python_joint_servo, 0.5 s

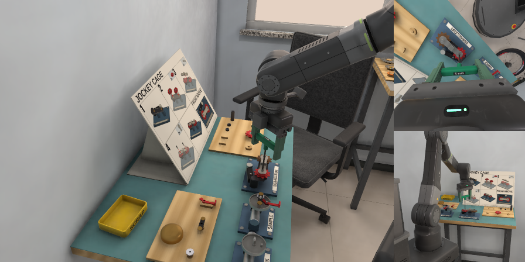R joints -20 30 94 0 56 -54, 498 90 134, 0 0 -100, -96 26 0, 75. Torso joints 424. Base. Camera 152 750 635, 57 -63 -53, -74 -68 1
arm.servo_j([-0.352, 0.525, 1.641, -0.004, 0.979, -0.950])
arm.gripper.move(0.075)
torso.move(0.424)
base.move(0.000, 0.000, 0.000)

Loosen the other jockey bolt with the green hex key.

arm.servo_j([-0.349, 0.527, 1.640, 0.005, 0.976, -2.046])
arm.gripper.move(0.065)
